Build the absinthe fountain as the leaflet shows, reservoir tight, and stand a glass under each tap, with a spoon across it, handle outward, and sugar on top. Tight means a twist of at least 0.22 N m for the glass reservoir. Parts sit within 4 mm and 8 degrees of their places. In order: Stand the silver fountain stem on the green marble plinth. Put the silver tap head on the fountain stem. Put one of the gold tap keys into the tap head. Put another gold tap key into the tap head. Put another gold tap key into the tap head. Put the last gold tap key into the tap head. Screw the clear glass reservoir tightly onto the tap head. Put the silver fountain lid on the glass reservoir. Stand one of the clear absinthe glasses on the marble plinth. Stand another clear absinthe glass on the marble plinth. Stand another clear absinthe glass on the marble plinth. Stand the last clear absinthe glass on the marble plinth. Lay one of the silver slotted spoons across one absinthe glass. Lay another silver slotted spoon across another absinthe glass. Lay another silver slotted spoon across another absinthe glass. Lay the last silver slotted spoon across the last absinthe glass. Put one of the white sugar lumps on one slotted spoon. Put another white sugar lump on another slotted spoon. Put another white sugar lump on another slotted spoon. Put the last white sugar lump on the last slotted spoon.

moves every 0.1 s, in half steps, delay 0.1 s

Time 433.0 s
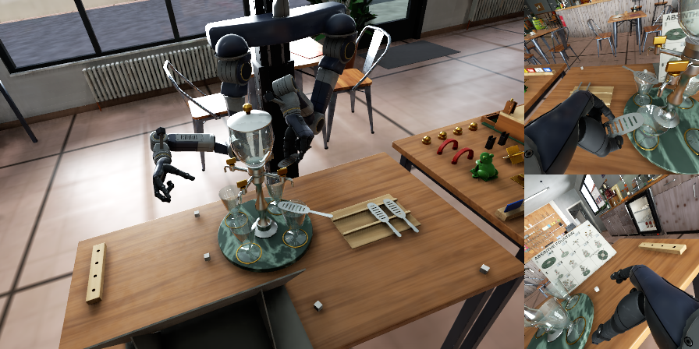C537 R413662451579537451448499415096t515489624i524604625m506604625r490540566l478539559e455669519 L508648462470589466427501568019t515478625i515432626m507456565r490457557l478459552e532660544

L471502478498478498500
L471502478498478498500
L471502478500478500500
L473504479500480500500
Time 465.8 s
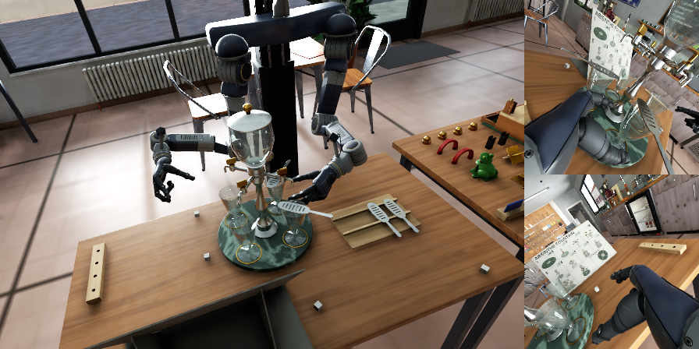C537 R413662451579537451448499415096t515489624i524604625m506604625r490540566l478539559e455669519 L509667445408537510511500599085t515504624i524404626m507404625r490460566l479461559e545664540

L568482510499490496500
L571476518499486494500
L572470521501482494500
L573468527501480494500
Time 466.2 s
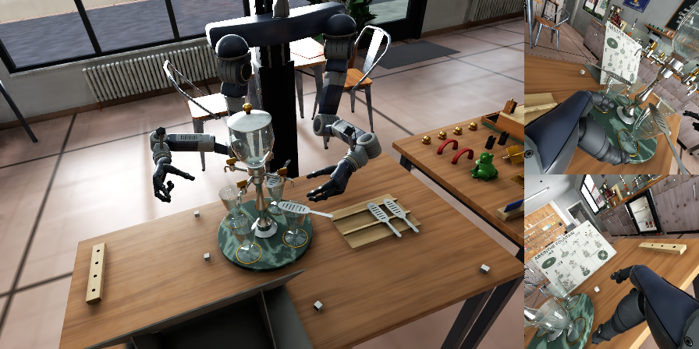C537 R413662451579537451448499415096t515489624i524604625m506604625r490540566l478539559e455669519 L524664446408540503504500600085t515504624i524404626m507404625r490460566l479461559e548665541

L576470531501478494500
L577472533501476494500
L575474535501474496500
L574478539501474496500
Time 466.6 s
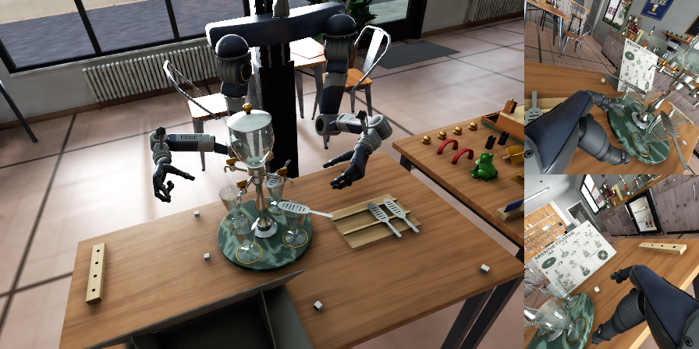C537 R413662451579537451448499415096t515489624i524604625m506604625r490540566l478539559e455669519 L538658450411544490489500599085t515504624i524404626m507404625r490460566l479461559e551668547

L573482544501472496500
L571484546502470498500
L570484549503470497500
L569484547503470497500
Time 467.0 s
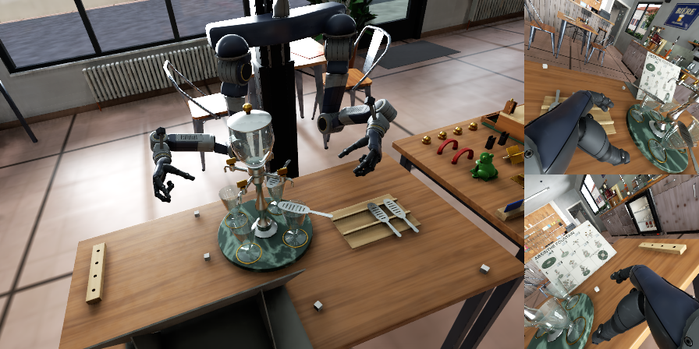C537 R413662451579537451448499415096t515489624i524604625m506604625r490540566l478539559e455669519 L556654459417548470465499594085t515504624i524404626m507404625r490460566l479461559e555670557

L569484547502470498500
L570484549502470498500
L568486549502470498500
L568484549503470497500
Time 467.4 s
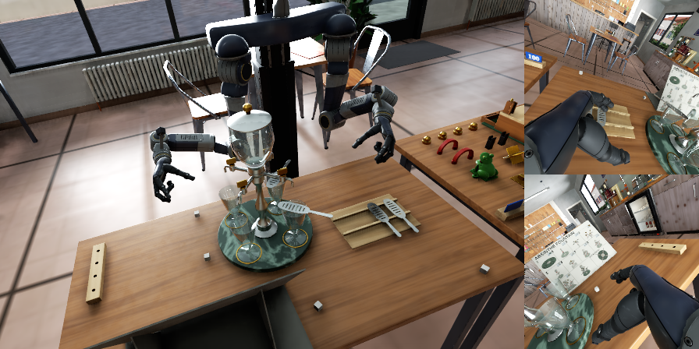C537 R413662451579537451448499415096t515489624i524604625m506604625r490540566l478539559e455669519 L572651469428550453444498583085t515504624i524404626m507404625r490460566l479461559e558672566

L567484547503470497500
L569484545502468498500
L568484543502470498500
L566484543503470497500
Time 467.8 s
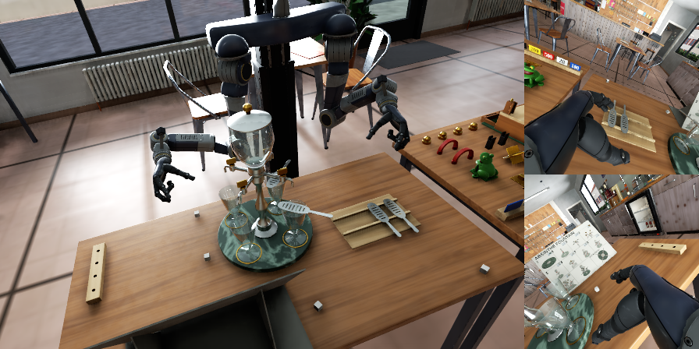C537 R413662451579537451448499415096t515489624i524604625m506604625r490540566l478539559e455669519 L587647478442553438426498568085t515504624i524404626m507404625r490460566l479461559e559672573

L566484543503470497500
L569486545503468497500
L569486545501468496500
L565488543501470496500
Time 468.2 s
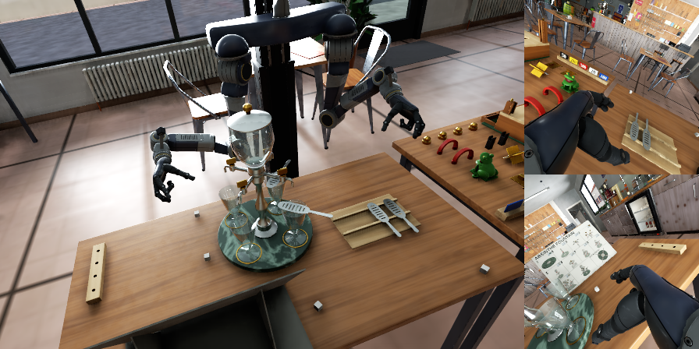C537 R413662451579537451448499415096t515489624i524604625m506604625r490540566l478539559e455669519 L601644486456555429414499551085t515504624i524404626m507404625r490460566l479461559e558672573

L555490539503474497500
L541492530502480500500
L527494519502488500500
L515496511
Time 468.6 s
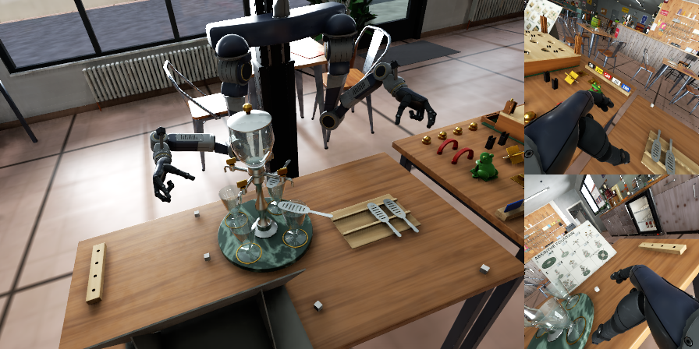C537 R413662451579537451448499415096t515489624i524604625m506604625r490540566l478539559e455669519 L615642495475557422405500531085t515504624i524404626m507404625r490460566l479461559e558672570

L505498505500498498500
hold
hold
hold
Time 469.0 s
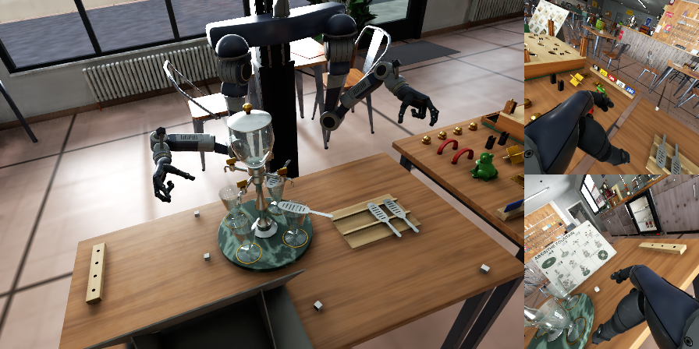C537 R413662451579538451448499415096t515489624i524604625m506604625r490540566l478539559e455669519 L617642496477558421404500528085t515504624i524404626m507404625r490460566l479461559e558672569

hold
L498500500
hold
L500498500
hold
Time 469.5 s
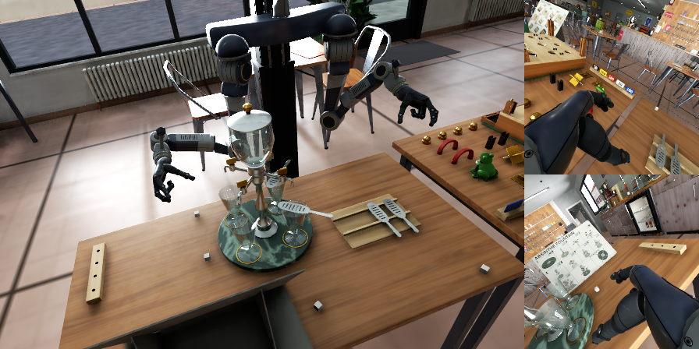C537 R413662451579537451448499415096t515489624i524604625m506604625r490540566l478539559e455669519 L617642496477557421404501528085t515504624i524404626m507404625r490460566l479461559e558672569

hold
hold
R500494502 L500496502
R500484502e500486500 L500486502e497486495
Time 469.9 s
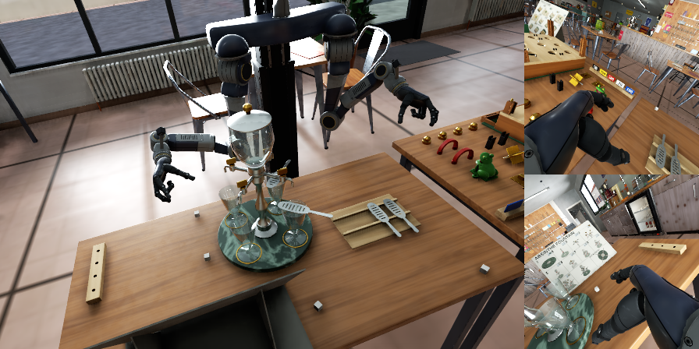C537 R413662451579537451448499415096t515489624i524604625m506604625r490540566l478539559e455669519 L617642495477558421404501528085t515504624i524404626m507404625r490460566l479461559e558672568

R500470502e500468502 L500472502e498468498
R500458502e500458500 L500456502e498458492
R500448502e499456496 L501448504e500456471
R500448502e497458497 L500448502e500456471
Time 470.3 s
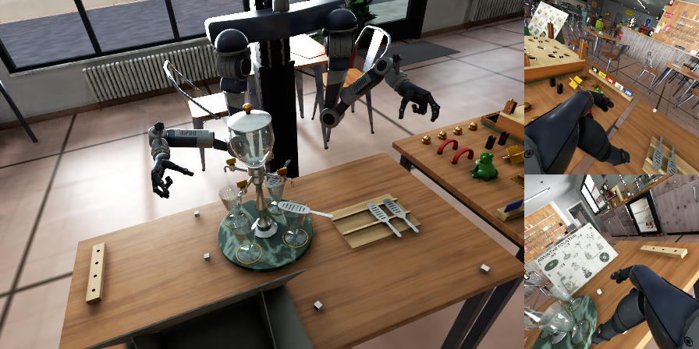C537 R413656451579537451448499415096t515489624i524604625m506604625r490540566l478539559e455664518 L617636495477557421404501528085t515504624i524404626m507404625r490460566l479461559e558666566

R500456502e500458500 L500456502e500458490
R500458502e500458500 L500458502e499458496
R500458502e500458500 L501460504e500458502
R500458502e500458500 L501460504e501460504
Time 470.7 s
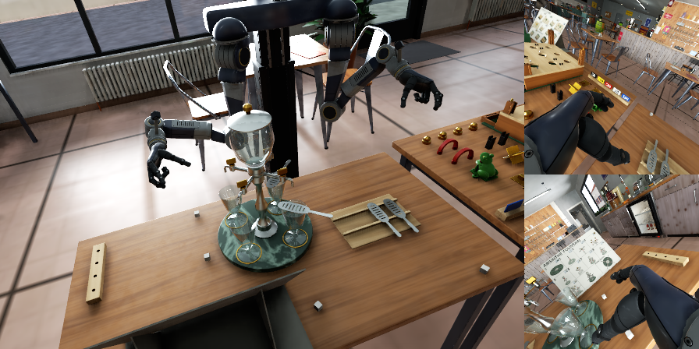C537 R413646451579538451448499415096t515489624i524604625m506604625r490540566l478539559e455655518 L617627495477558421404501528085t515504624i524404626m507404625r490460566l479461559e557657563

R500460502e500460502 L500462502e501460506
R500460502e500460502 L500460500e500460502
R500462502e500460502 L500464502e500460510
R500472502e503462503 L500472502e502462536
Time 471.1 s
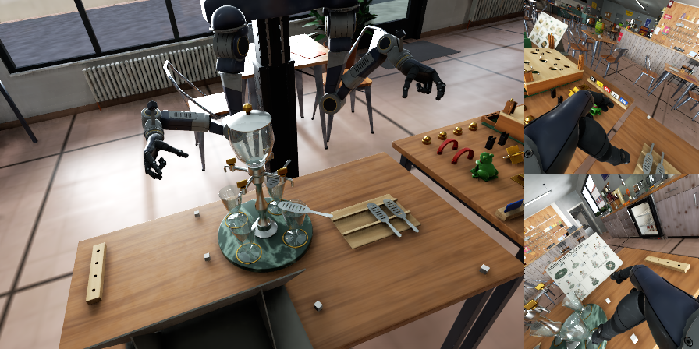C537 R413636451579538451448499415096t515489624i524604625m506604625r490540566l478539559e455646518 L617617495477558422404501528085t515504624i524404626m507404625r490460566l479461559e557648563

L500486502
R501496504
hold
hold
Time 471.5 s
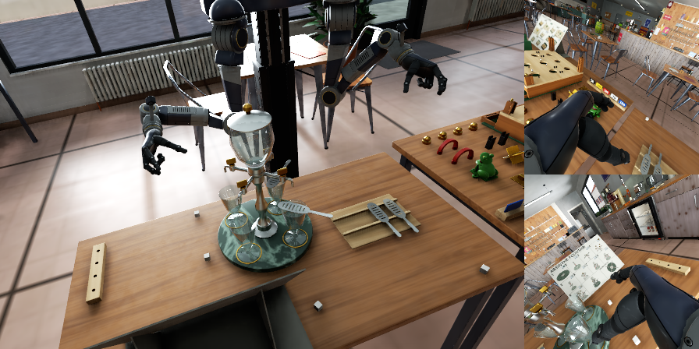C537 R413633451579537451448499415096t515489624i524604625m506604625r490540566l478539559e455641519 L617613495477558422404500528085t515504624i524404626m507404625r490460566l479461559e558643568

hold
hold
Ri498501500m500495500
Ri496501500m499472496
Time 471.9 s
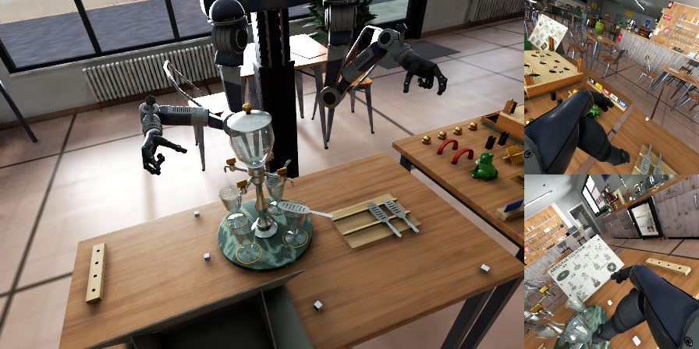C537 R413633451579538451448499415096t515489624i524604625m506604625r490540566l478539559e455641519 L617613495477557421404501528085t515504624i524404626m507404625r490460566l479461559e558643567

Rt500499500i493502499m499448476
Rt500498500i493502499m500449458
Rm501468456
Rm501489472
